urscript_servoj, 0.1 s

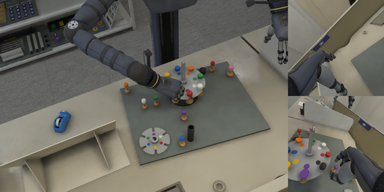R joints 77 47 -89 89 115 -49 -35, 539 -124 146, -16 16 -97, 39 91 9, 21, tips 15 21 124, 15 72 125, 6 43 74, -10 40 66, -22 39 59. L joints 62 47 -39 109 51 -97 41, 570 250 303, 0 0 -100, -100 0 0, 96, tips 15 12 123, 21 -106 124, 4 -106 125, -13 -107 122, -28 -104 102. Torso joints 680. Camera 1249 -313 1045, -63 6 -77, 21 97 -10
servoj([1.3384, 0.8131, -1.5574, 1.5512, 2.0068, -0.8606, -0.6172]) # right
rq_move(199) # right
set_thumb([0.015, 0.021, 0.124]) # right
set_index([0.015, 0.072, 0.125]) # right
set_middle([0.006, 0.043, 0.074]) # right
set_ring([-0.010, 0.040, 0.066]) # right
set_little([-0.022, 0.039, 0.059]) # right
servoj([1.0767, 0.8124, -0.6868, 1.9069, 0.8946, -1.6878, 0.7152]) # left
rq_move(0) # left
set_thumb([0.015, 0.012, 0.123]) # left
set_index([0.021, -0.106, 0.124]) # left
set_middle([0.004, -0.106, 0.125]) # left
set_ring([-0.013, -0.107, 0.122]) # left
set_little([-0.028, -0.104, 0.102]) # left
set_torso([0.680])

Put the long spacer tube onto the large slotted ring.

servoj([1.3370, 0.7525, -1.5479, 1.4310, 2.0260, -0.8509, -0.5301]) # right
rq_move(197) # right
set_little([-0.021, 0.039, 0.059]) # right
servoj([1.0784, 0.8121, -0.6863, 1.9065, 0.8961, -1.6898, 0.7151]) # left
